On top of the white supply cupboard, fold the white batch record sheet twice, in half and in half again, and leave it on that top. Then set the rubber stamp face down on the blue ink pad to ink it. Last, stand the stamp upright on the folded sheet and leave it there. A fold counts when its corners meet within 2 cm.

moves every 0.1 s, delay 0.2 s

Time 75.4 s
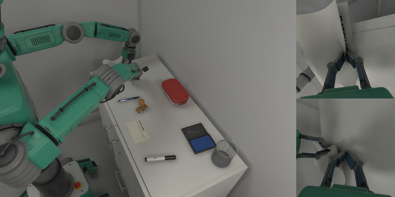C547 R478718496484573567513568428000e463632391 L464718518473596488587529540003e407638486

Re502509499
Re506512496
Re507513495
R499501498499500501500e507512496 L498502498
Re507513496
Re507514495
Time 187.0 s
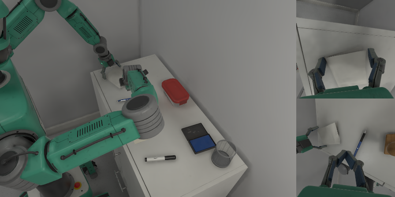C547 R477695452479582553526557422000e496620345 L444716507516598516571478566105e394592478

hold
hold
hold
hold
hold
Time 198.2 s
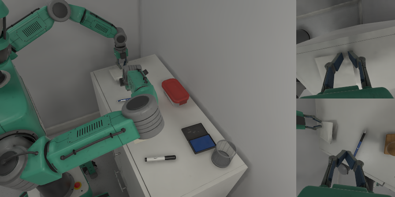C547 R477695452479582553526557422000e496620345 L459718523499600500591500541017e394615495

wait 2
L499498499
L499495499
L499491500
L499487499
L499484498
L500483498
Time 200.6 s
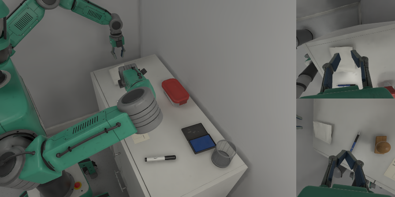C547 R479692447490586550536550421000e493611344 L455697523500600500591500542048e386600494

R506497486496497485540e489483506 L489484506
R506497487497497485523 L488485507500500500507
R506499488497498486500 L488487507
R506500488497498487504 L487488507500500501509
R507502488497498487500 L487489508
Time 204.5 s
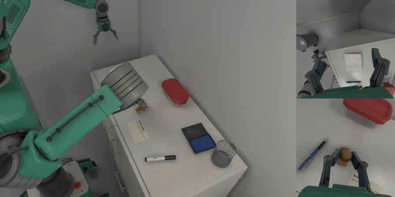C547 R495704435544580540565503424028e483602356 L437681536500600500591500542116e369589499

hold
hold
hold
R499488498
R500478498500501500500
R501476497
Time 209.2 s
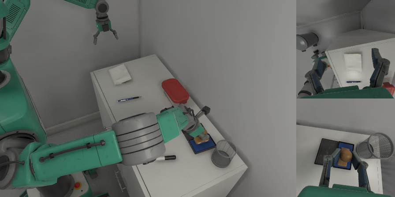C547 R563695382556580522533503406028e494601315 L437681536500600500591500542116e369589499

R499505499
R498504500
R498503500
R499502499
R499501499
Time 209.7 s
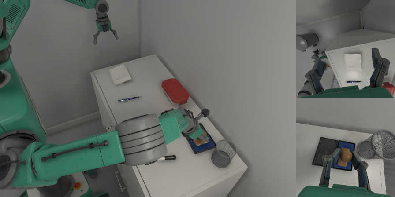C547 R563699382556580522533503406028e495604316 L437681536500600500591500542116e369589499

R499501499
hold
hold
hold
hold
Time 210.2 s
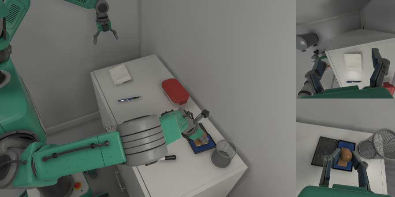C547 R563700382556580522533503406028e495605316 L437681536500600500591500542116e369589499

hold
hold
hold
hold
R498498499500501500516
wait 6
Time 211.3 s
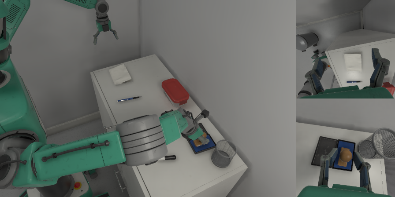C547 R563700382556580522533503406044e495605316 L437681536500600500591500542116e369589499

R499498500500500500460
R499498500500500500460
R499498499500500500460
hold
R499498499500500500490
R499498500500500500490
R499498500500500499490
hold
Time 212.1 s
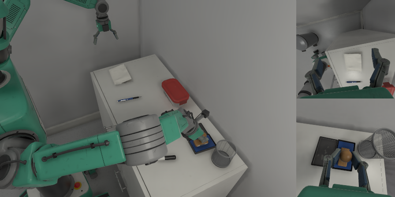C547 R563700382556580522533503406028e495604316 L437681536500600500591500542116e369589499

R498499499
hold
hold
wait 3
R499494500
R499489500
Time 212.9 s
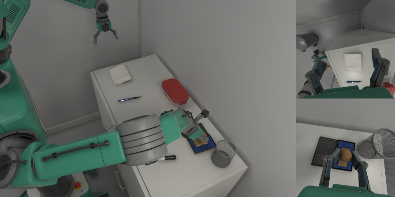C547 R563700382556580522533503406028e495605316 L437681536500600500591500542116e369589499

R499485500e498496498
R497483500500499500500
R494480501500498500500
R490478502500497500500
R485479505500497500500
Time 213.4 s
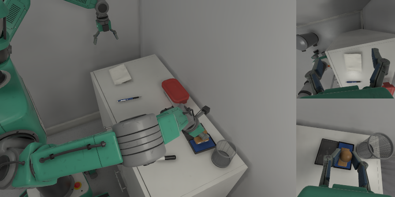C547 R563694382556580522534503406028e494602314 L437681536500600500591500542116e369589499

R480482508500497500500
R476486512500494500500
R473489516500491500500
R471492520500490500500
R468494524500490501500
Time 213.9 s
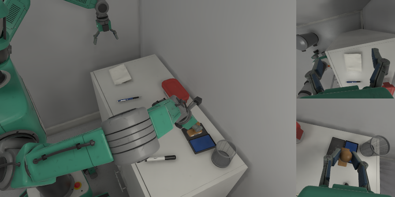C547 R553685387554580527542503409028e490594312 L437681536500600500591500542116e369589499

R466494529500489500500
R465494531500489500500e498497515
R465495532500490500500
R466496533500490500500
R469497535500489500500
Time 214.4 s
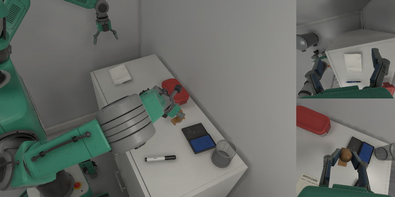C547 R535682403547580537559502419028e487590317 L437681536500600500591500542116e369590499

R470498535500489501500
R471499535501489501500
R471499536501488500500
R473499536501488500500
R473500536500489500500
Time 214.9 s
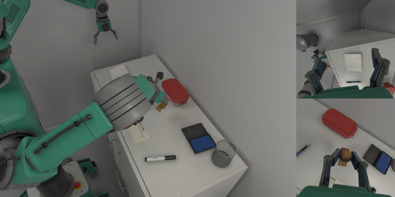C547 R519682423538580546574503433028e485589330 L437681536500600500591500542116e369590499

R472500537500489500500e496507529
R471498537501488500500
R472497537501488500500
R474497538501488500500
R474498539500488500500
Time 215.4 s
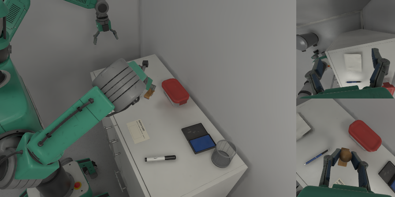C547 R503682445527580553587503451028e482591345 L437681536500600500591500542116e369589499

R474499539500488500500e499520526
R475499537501488500500
R475500535501487500500
R475500534501487500500
R476500533501488500500e504532521
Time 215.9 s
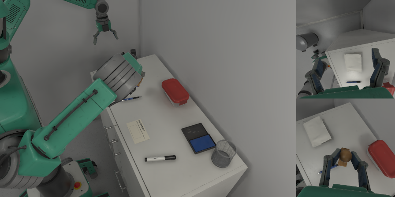C547 R489682468514580558596503473028e478597359 L436681536500600500591500542116e369590499

R478500533501488500500
R480501532501488500500
R481502532501489500500
R481503532501490500500
R481504532501491500500
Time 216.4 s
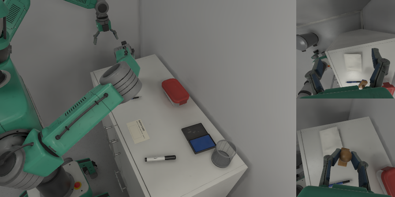C547 R476684487500580560600503496028e479613371 L437681536500600500591500542116e369589499

R482505530501492499500
R485505524501491499500
R488505518501491500500
R493506512501495500500
R495506507500498500500
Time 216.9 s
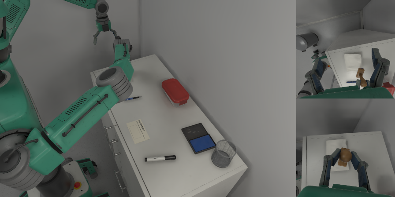C547 R466687504490580559599503514028e471628384 L436681536500600500591500542116e369589499

R495505504500498500500
R496505502
R497506501501499499500
R499505500501499499500
R499503498
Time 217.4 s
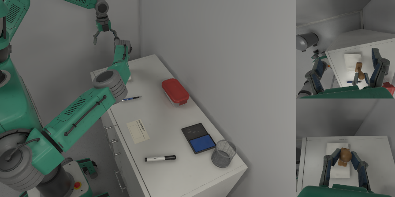C547 R463692509486580558598503519028e466636389 L437681536500600500591500542116e369589498

hold
R500498498500500500500
hold
hold
hold
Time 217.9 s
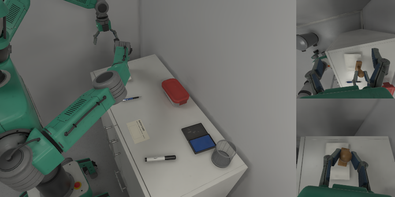C547 R464693509486580559598503520028e465637390 L437681536500600500591500542116e369589498

hold
R499498496
R499497495
R500497496
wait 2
R498503499
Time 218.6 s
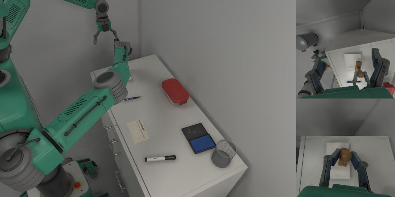C547 R464693509486580559598502519028e466637389 L437681536500600500591500542116e369589498

R498508499
R498509498
R499507498
R499506498
R499505498
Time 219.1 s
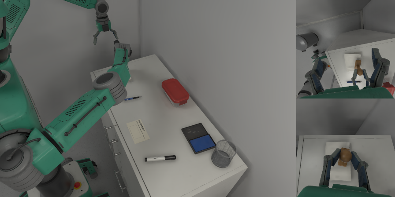C547 R463696509486580558598503520028e465639390 L437681536500600500591500542116e369589498

R499505497
R499505497
R499503498
R499502498
R499501498
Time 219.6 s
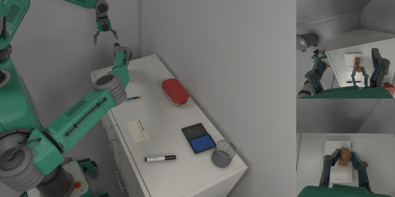C547 R463701509486580558598503519028e465641390 L437681536500600500591500542116e369589498

R499501498
R499500498
R500500498
hold
hold
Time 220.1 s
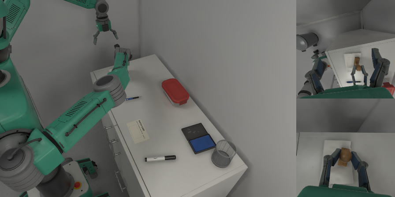C547 R463702509486580559598503519028e464643391 L437681536500600500591500542116e369589498

hold
R499499497
R499500497
hold
hold
hold
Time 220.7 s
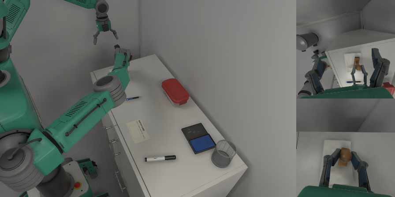C547 R463703509486580559598503519028e464643391 L437681536500600500591500542116e369589498

R499499498
R499500498500500500514
R499500498500500500507
hold
hold
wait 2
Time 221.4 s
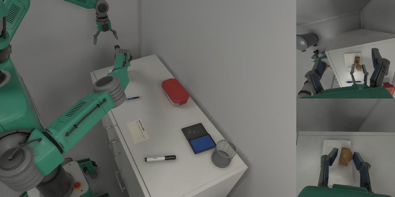C547 R463704509486580558598503520042e464644391 L437681536500600500591500542116e369589498

R500497497500500500512
hold
hold
R499498498
hold
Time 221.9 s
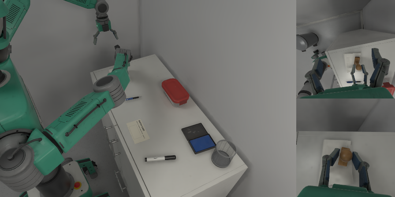C547 R463704509486580558598503520035e464644391 L437681536500600500591500542116e369589498

hold
hold
hold
R500492495500500500509
R500486492500500500519
R501483489
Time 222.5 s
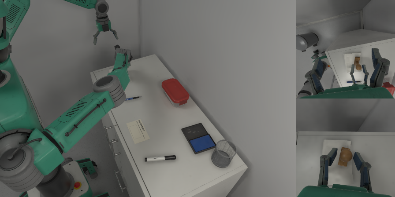C547 R463704509486580558598503520047e464644391 L437681536500600500591500542116e369589498

R501484486501500500518
R502484484
R502483483500500500514e514495488
R503482481
R504482477500501500512
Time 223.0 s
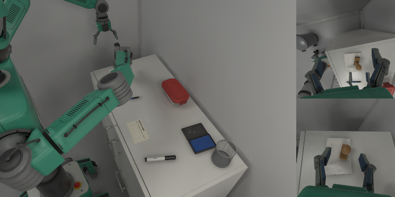C547 R464695503486580559598502519083e470635386 L437681536500600500591500542116e369589498

R506480473500502500500
R506481469500502500512
R508482468500502500500
R508485468499502501500e515484476
R508487470499502501500
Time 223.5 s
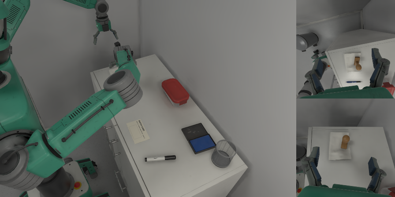C547 R468686489489580560599502516116e480623374 L437681536500600500591500542116e369590498

R507489472500502500500
R505491473500502500500
R505491473499502500500e507490480
R506492473499502500500
R506494475500502500500
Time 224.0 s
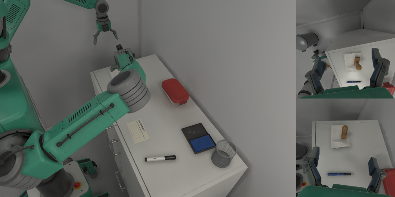C547 R472680474491580560599503512116e486611360 L437681536500600500591500542116e369589499

R504496484
R500498494
hold
hold
hold
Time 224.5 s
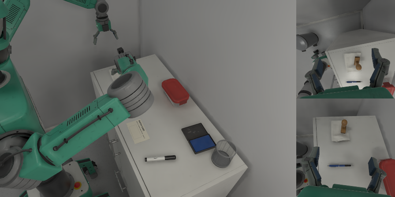C547 R474679466492580560599503510116e488606352 L437681536500600500591500542116e369590499

hold
hold
R500499499
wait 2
R500498498
hold
R498500505500500500489
R495502516500499500500
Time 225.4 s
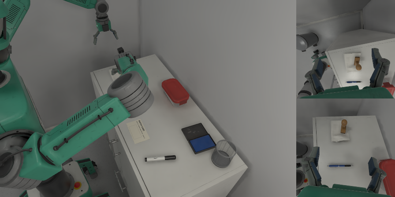C547 R474679466492580560599503510116e488607352 L437681536500600500591500542116e369590499

R493504525500498500478e497521524
R492506527500498500500
R492507526500498500486
R492508526501498500500
R492509528501498500493
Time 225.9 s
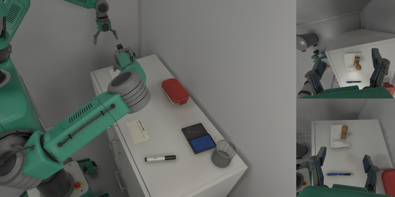C547 R471682478490580559599503513087e486613361 L437681536500600500591500542116e369589499

R493511528501498500500
R492513528501498500494
R491515528501498499500e483533528
R492516526501498499493
R493517523500498500500
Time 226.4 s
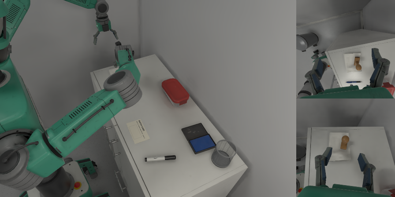C547 R467689494487580559599503517071e479624375 L437681536500600500591500542116e369589499

R495514518500498500497
R496512512
R498509509
R498509508501501499500
R498508507501501499496
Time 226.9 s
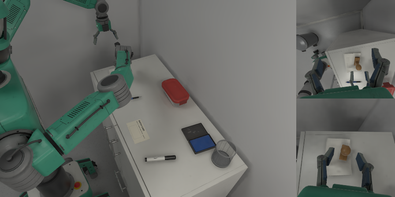C547 R464698506485580558598503520062e470638386 L437681536500600500591500542116e369590498

R498508505
R498506502
R499505500
R500503500
hold
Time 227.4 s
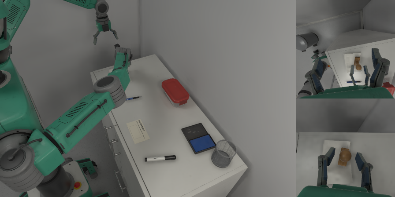C547 R463703510486580558598503519058e464644391 L437681536500600500591500542116e369590498

R499498498500500500503
R500498497500500500503
R500498497500500500503
R499498497501500500495
R499498498
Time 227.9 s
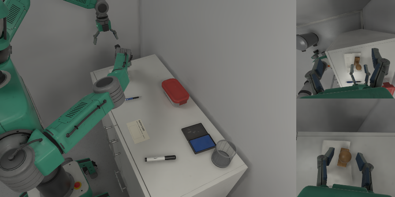C547 R464704510486580558598503520061e463645391 L437681536500600500591500542116e369590498

R500498498500500500500
R499498498500500500505
hold
R499498497500500500500
hold
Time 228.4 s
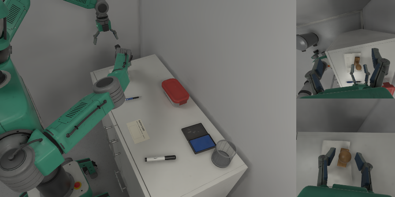C547 R463704510486580559598503520056e463645391 L437681536500600500591500542116e369590498

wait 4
R499497497
hold
hold
hold
R499498498500500500460
R499498498500500500460
R499498497500500500460
R500498497500500500460
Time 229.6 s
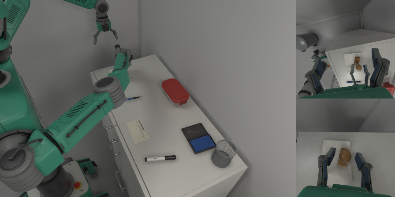C547 R463703510486580558598503520056e464645391 L437681536500600500591500542116e369590498

R500498498501500500490
R499498498501500500490
R499498497500500500490
hold
hold
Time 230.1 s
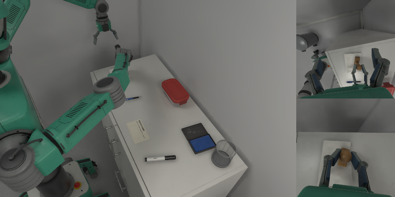C547 R463704510486580559598503520027e464645391 L437681536500600500591500542116e369590498

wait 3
R499492498
R499487498
R499485498
R499487497
R500489497
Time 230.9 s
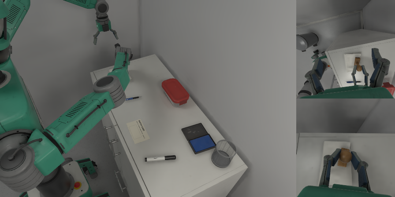C547 R463701510486580558598503520027e464644391 L437681536500600500591500542116e369590498

R500491497
R501492496500498500500
R502493493500496500500
R504495491500496500500
R505496490501496500500
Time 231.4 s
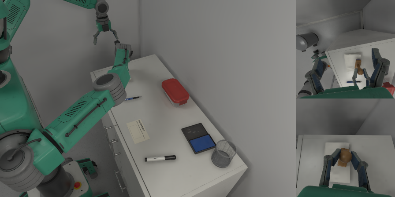C547 R464696510485580558598503521027e465641390 L437681536500600500591500542116e369590498

R505498491500496500500
R504501492500496500500
R502503493500496500500
R501504494500497500500
R500504496
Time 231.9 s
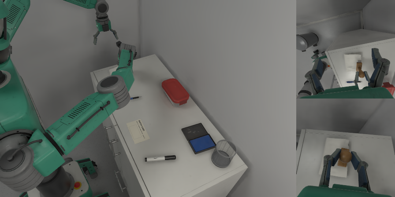C547 R466696506481580557596503529027e469641387 L437681536500600500591500542116e369590498

R499504497
R499504498
R499504498
R499504498
R499504498
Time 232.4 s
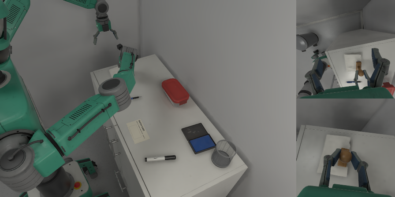C547 R467699505479580556595503531027e469643387 L437681536500600500591500542116e369590498

R499504498
R499503497
R499501497
hold
hold
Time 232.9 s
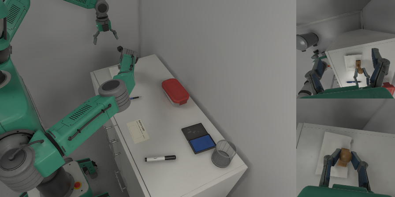C547 R467703505479580556595503531027e469645387 L437681536500600500591500542116e369590498

R499492498
R499487498
R499487498
R499490499
R498493501500499500500
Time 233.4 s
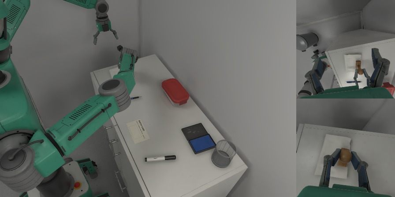C547 R467701505479580556595503531027e469644387 L437681536500600500591500542116e369590498

R497497502501498500500
R496499503501497500500
R498498502
R498499501500499500500
hold
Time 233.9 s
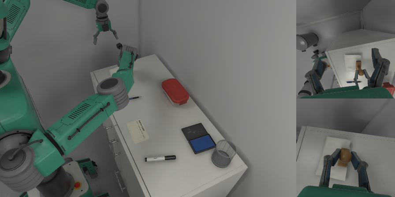C547 R466699507477580556594503534027e467644389 L437681536500600500591500542116e369590498

R499501498
R500503497
R499504497
R499504497
R500505498
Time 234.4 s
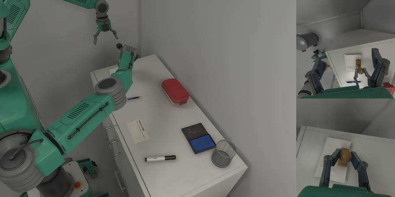C547 R465700508477580556594503535027e465646390 L437681536500600500591500542116e369590498

R500505498
R499503497
hold
hold
hold
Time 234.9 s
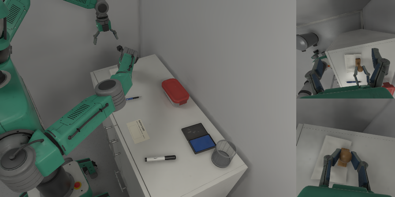C547 R465703508477580556594503535027e464648390 L437681536500600500591500542116e369590498

R499492497
R499486497e497500502
R499485497
R500489497
R500491496
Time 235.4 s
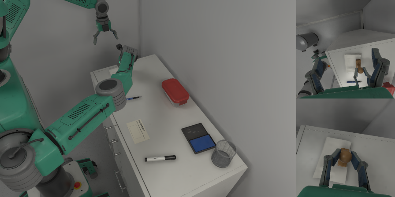C547 R465700508477580556594503535027e465647390 L437681536500600500591500542116e369589499

R501491494
R501496493
R500501493
R499504495
R500504497
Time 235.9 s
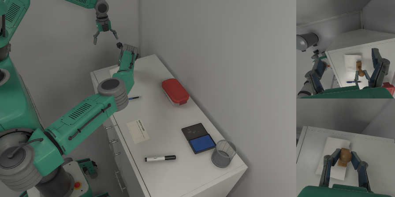C547 R466698506477580556594503535027e468645388 L437681536500600500591500542116e369589499

R499504498
R499504498
R499504498
R499503497
R499503497
